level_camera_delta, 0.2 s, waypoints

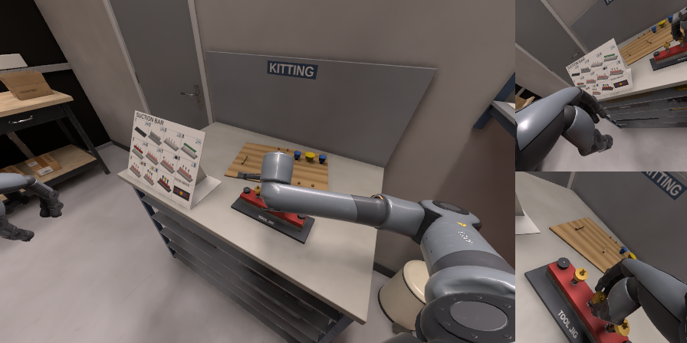R 50 460 449, -1 100 -1, 22 1 97, 20, tips 16 28 123, 25 65 124, 6 64 124, -14 43 56. L -404 283 209, 0 100 0, 0 0 -100, 32, tips 17 -22 124, 26 -71 124, 6 -71 124, -13 -40 67. Base. Head -17 38. Camera 1413, 0 62 78, 100 0 0

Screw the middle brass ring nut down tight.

R499499502501532499501t500499500i500501500m500501500r500500500 L499501501500500500499t500500500i500500500m500500500r500500499 B500500500
